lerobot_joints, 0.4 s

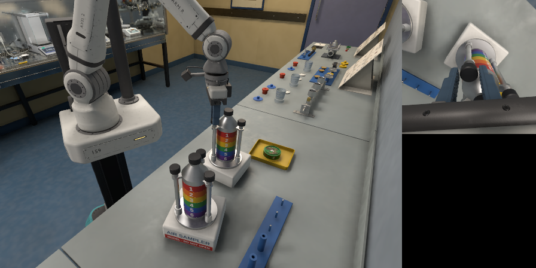R joints -46 16 118 0 45 161, 366 317 243, 0 0 -100, -91 42 0, 30. Torso joints 556. Base. Camera 895 -47 613, -72 42 -56, 51 86 0
{"j1.pos": -46.0, "j2.pos": 16.5, "j3.pos": 118.2, "j4.pos": 0.1, "j5.pos": 45.3, "j6.pos": 160.6, "grip.pos": 27, "t1.pos": 556.2, "forward.pos": 0.0, "left.pos": 0.0, "turn_left.pos": 0.0}

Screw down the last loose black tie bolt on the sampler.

{"j1.pos": -45.9, "j2.pos": 15.3, "j3.pos": 117.6, "j4.pos": 0.2, "j5.pos": 47.1, "j6.pos": 104.0, "grip.pos": 27, "t1.pos": 556.2, "forward.pos": 0.2, "left.pos": 0.0, "turn_left.pos": 0.0}
